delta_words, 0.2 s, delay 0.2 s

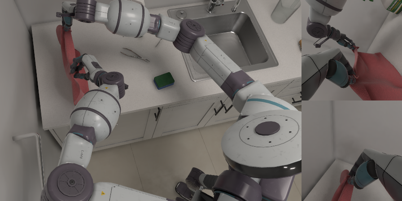R -291 1071 853, -32 94 -11, -28 1 96, 0, tips 20 45 153, 25 66 155, 5 63 153. L -214 1074 611, -68 73 6, 26 33 -91, 0, tips 19 -45 154, 26 -66 155, 7 -64 155. Camera 1300, 9 91 41, 100 -10 0

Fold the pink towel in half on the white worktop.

R left 60 down 68 near 17 tipaway 2 tipright 4t505530488i504479491m501493497 L left 61 down 66 near 18 tipnear 2 cw 3 tipright 11t505468488i502521491m500510495
